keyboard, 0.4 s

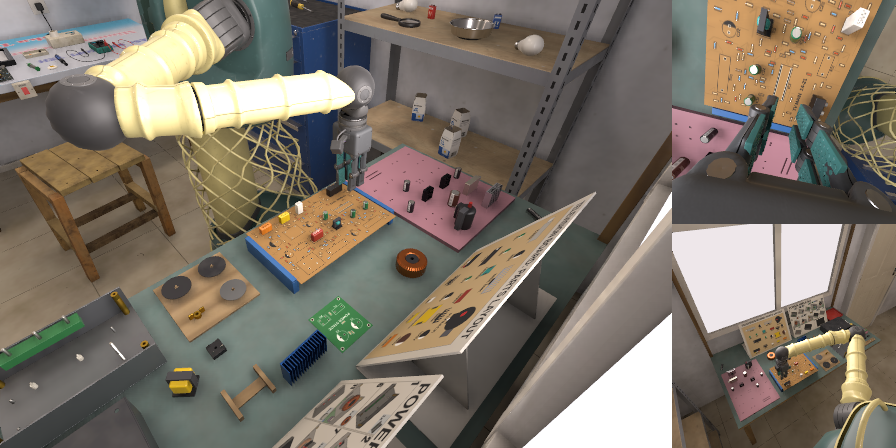R 34 533 752, -1 100 -1, -69 0 73, 27. Base. Camera 629, 0 68 74, 100 0 0

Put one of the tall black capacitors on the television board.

> d78 f2 w34 z4
